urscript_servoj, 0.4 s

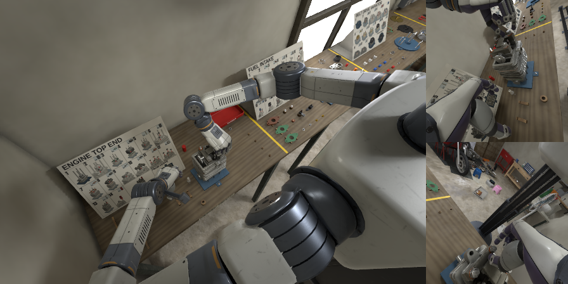R joints 68 -8 -92 58 98 -105 -131, 419 72 229, -1 0 -100, -94 -35 1, 12, tips 15 27 124, 15 66 126, 7 43 74, -10 40 66, -22 39 60. L joints 20 72 -55 109 72 -29 -19, 417 297 169, 0 0 -100, -67 74 0, 81, tips 15 2 124, 24 -95 125, 6 -95 125, -10 -40 66, -22 -39 59. Torso joints 938. Base. Camera 88 344 950, 44 -31 -84, -58 -82 0
servoj([1.1790, -0.1327, -1.6075, 1.0124, 1.7136, -1.8299, -2.2931]) # right
rq_move(222) # right
set_thumb([0.015, 0.027, 0.124]) # right
set_index([0.015, 0.066, 0.126]) # right
set_middle([0.007, 0.043, 0.074]) # right
set_ring([-0.010, 0.040, 0.066]) # right
set_little([-0.022, 0.039, 0.060]) # right
servoj([0.3410, 1.2590, -0.9658, 1.9070, 1.2629, -0.5109, -0.3369]) # left
rq_move(39) # left
set_thumb([0.015, 0.002, 0.124]) # left
set_index([0.024, -0.095, 0.125]) # left
set_middle([0.006, -0.095, 0.125]) # left
set_ring([-0.010, -0.040, 0.066]) # left
set_little([-0.022, -0.039, 0.059]) # left
set_torso([0.938])
set_base([0.000, 0.000, 0.0000])

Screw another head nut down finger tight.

servoj([1.1973, -0.1838, -1.6649, 0.9900, 1.6684, -1.8832, -2.4591]) # right
rq_move(221) # right
set_thumb([0.016, 0.027, 0.124]) # right
servoj([0.3408, 1.2586, -0.9660, 1.9055, 1.2657, -0.5095, -0.3399]) # left
rq_move(38) # left
set_thumb([0.015, 0.002, 0.125]) # left
set_ring([-0.010, -0.040, 0.065]) # left
set_little([-0.021, -0.039, 0.060]) # left
set_base([0.000, 0.000, -0.0002])
